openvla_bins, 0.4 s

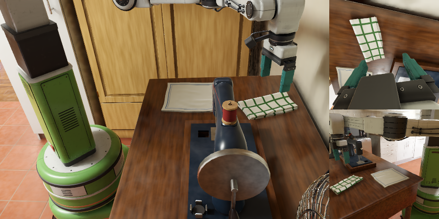R 335 -91 873, 9 81 57, 26 54 -80, 94. Camera 603, -9 -81 -57

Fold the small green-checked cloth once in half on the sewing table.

done
